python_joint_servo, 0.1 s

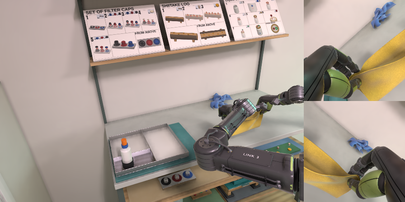R joints 75 35 -70 104 33 -75 62, 597 -105 158, 29 3 -96, 95 8 30, 0, tips 16 43 123, 22 56 126, 6 53 124, -10 43 56, -22 42 51. L joints 78 39 -75 106 37 -69 61, 592 109 158, 29 -5 -95, -94 15 -30, 0, tips 16 -41 123, 22 -57 125, 2 -52 124, -10 -43 56, -22 -42 51. Torso joints 407. Base. Camera -148 694 699, 88 -23 -41, -28 -95 -9
right.servo_j([1.309, 0.613, -1.230, 1.818, 0.580, -1.317, 1.077])
right.gripper.move(0.000)
right.move_thumb(0.016, 0.043, 0.123)
right.move_index(0.022, 0.056, 0.126)
right.move_middle(0.006, 0.053, 0.124)
right.move_ring(-0.010, 0.043, 0.056)
right.move_little(-0.022, 0.042, 0.051)
left.servo_j([1.366, 0.678, -1.309, 1.842, 0.648, -1.207, 1.062])
left.gripper.move(0.000)
left.move_thumb(0.016, -0.041, 0.123)
left.move_index(0.022, -0.057, 0.125)
left.move_middle(0.002, -0.052, 0.124)
left.move_ring(-0.010, -0.043, 0.056)
left.move_little(-0.022, -0.042, 0.051)
torso.move(0.407)
base.move(0.000, 0.000, 0.000)

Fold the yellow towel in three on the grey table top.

right.servo_j([1.292, 0.643, -1.249, 1.906, 0.546, -1.346, 1.129])
right.move_thumb(0.019, 0.070, 0.109)
right.move_index(0.020, 0.038, 0.118)
right.move_middle(0.005, 0.040, 0.117)
right.move_ring(-0.011, 0.043, 0.056)
right.move_little(-0.021, 0.041, 0.051)
left.servo_j([1.342, 0.706, -1.313, 1.924, 0.610, -1.238, 1.104])
left.move_thumb(0.020, -0.071, 0.107)
left.move_index(0.020, -0.039, 0.117)
left.move_middle(0.005, -0.041, 0.116)
left.move_ring(-0.010, -0.042, 0.056)
left.move_little(-0.021, -0.042, 0.051)
torso.move(0.409)
